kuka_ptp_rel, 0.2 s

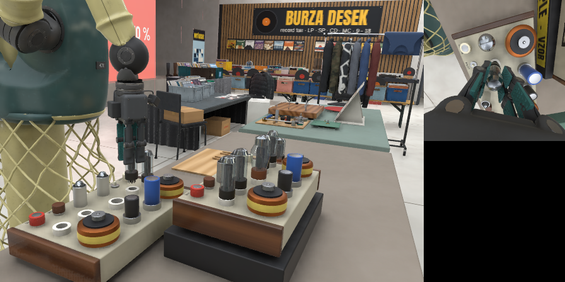R joints 147 29 -11 124 -48 -24 -30, 557 -432 169, 0 0 -100, 76 -65 0, 26. Torso joints 723. Base. Camera 942 -1129 409, -25 94 -25, 96 27 4

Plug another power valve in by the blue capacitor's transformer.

PTP_REL {A1 -0.89, A2 -0.22, A3 -0.04, A4 -0.09, A5 -0.20, A6 0.89, A7 0.25}
GRIP(0.0)
